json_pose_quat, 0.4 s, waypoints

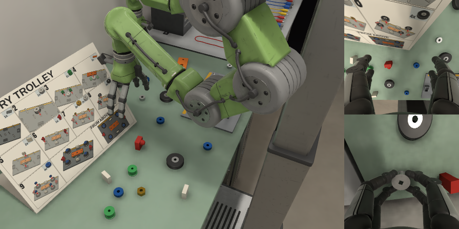R 608 -311 17, 0 0 -100, 13 99 0, 15, tips 20 -16 145, 18 15 145, -18 13 145, -18 -16 145. L 370 119 137, 0 0 -100, 0 -100 0, 126, tips 18 74 147, 18 -74 147, -18 -74 147, -18 74 147. Base. Camera -77 725 785, 32 -65 -69, -89 -45 0
{"right": {"position": [0.608, -0.311, 0.017], "rotation": [0.001, 0.064, 0.998, -0.001], "gripper": 0.015, "thumb": [0.020, -0.016, 0.145], "index": [0.018, 0.015, 0.145], "middle": [-0.018, 0.013, 0.145], "ring": [-0.018, -0.016, 0.145]}, "left": {"position": [0.370, 0.119, 0.137], "rotation": [0.000, 1.000, 0.000, -0.001], "gripper": 0.126, "thumb": [0.018, 0.074, 0.147], "index": [0.018, -0.074, 0.147], "middle": [-0.018, -0.074, 0.147], "ring": [-0.018, 0.074, 0.147]}, "base": [0.000, 0.000, 0.000]}

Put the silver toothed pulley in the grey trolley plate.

{"right": {"position": [0.608, -0.311, 0.037], "rotation": [0.003, 0.061, 0.998, -0.001], "gripper": 0.000, "thumb": [0.019, 0.002, 0.136], "index": [0.018, -0.015, 0.129], "middle": [-0.018, -0.014, 0.130], "ring": [-0.018, 0.015, 0.129]}, "left": {"position": [0.370, 0.120, 0.138]}}
